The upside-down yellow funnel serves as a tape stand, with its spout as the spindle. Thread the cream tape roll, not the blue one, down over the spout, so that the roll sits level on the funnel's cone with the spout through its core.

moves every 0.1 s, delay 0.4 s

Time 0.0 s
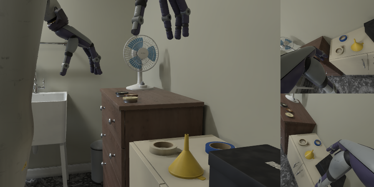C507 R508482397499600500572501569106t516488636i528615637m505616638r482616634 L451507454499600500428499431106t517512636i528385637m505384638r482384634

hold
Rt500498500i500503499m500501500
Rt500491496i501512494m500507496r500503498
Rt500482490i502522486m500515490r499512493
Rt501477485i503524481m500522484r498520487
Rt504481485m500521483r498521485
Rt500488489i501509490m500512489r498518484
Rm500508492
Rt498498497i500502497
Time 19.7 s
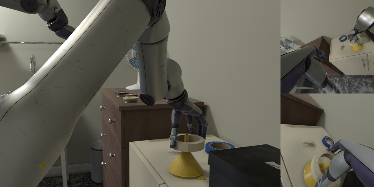C507 R535566448499600502573499569105t516491637i528611638m505612638r483608634 L451507454499600500428499431106t517512636i528385637m505384638r482384634

R500511500501500500500
R500507500
R500503500
R500502500
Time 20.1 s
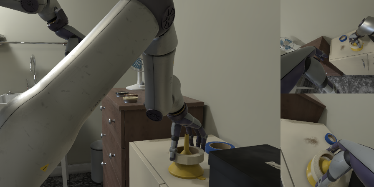C507 R535574448499600503572499569105t516491637i528611638m505612638r483608634 L451507454499600500428499431106t517512636i528385637m505384638r482384634

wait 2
Rt500513503i500493502m500496501r500498500
Rt501500500i500499500m500500501r500499500
Rt500499500i500501500m500501500r500501500
Ri500502500m500502500r500502500
Rt500499500i500502499m500502499r500503500
Rt500499500i500502499m500503499r500503500
Rt500492496i501508495m500508496r499512496
Rt500485492i502515491m500513493r498516493
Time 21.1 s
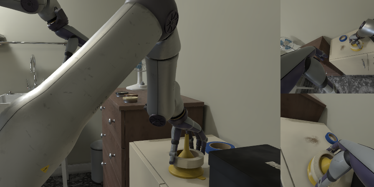C507 R535576448499600503572498569106t516487635i528613638m505613638r483609634 L451507454499600500428499431106t517512636i528385637m505384638r482384634

Rt500489493i501511492r499514493
Rt500495496i501505496
hold
Rt500501500i500499501r500501500
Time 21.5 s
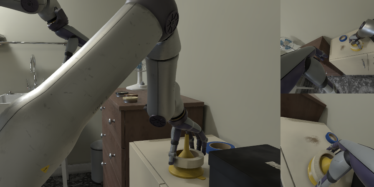C507 R535576448499600503572499569106t516480632i529622633m505622634r482620630 L451507454499600500428499431106t517512636i528385637m505384638r482384634

R500495500
R500487500
R500475500
R499464499
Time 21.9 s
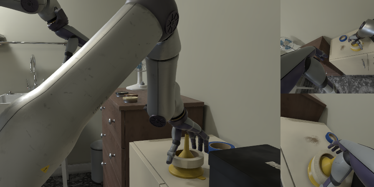C507 R535576448499600503572499569106t516475628i530627629m505628631r481628626 L451507454499600500428499431106t517512636i528385637m505384638r482384634

R498456497
R495454493
R492455488
R488455483
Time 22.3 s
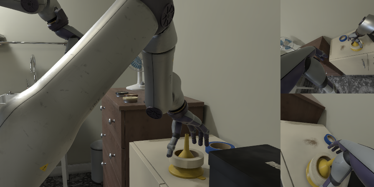C507 R535568448499600503572498569106t516476628i530626630m505628631r481628627 L451507454499600500428499431106t517512636i528385637m506384638r482384634

R486462481
R487471482
R491482487
hold
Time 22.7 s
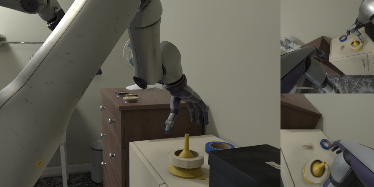C507 R531546443499600504572498569106t516476628i530626630m506628631r481628627 L451507454499600500428499431106t517512636i528385637m506384638r482384634

hold
R500500500
hold
hold
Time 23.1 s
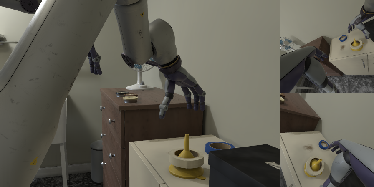C507 R528537437499600504572498569106t516476628i530626630m506628631r481628627 L451507454499600500428499431106t517512636i528385637m506384638r482384634

hold
hold
hold
hold
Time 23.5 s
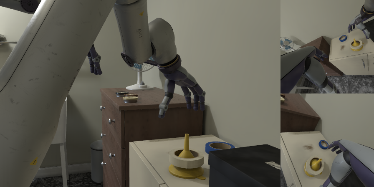C507 R528537437499600503572498569106t516476628i530626630m506628631r481628627 L451507454499600500428499431106t517512636i528385637m506384638r482384634

hold
hold
hold
hold
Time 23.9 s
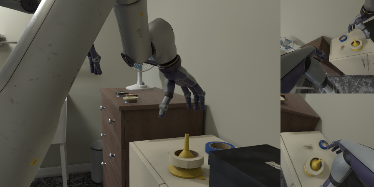C507 R528537437499600503572498569106t516476628i530626630m505628631r481628627 L451507454499600500428499431106t517512636i528385637m505384638r482384634

done
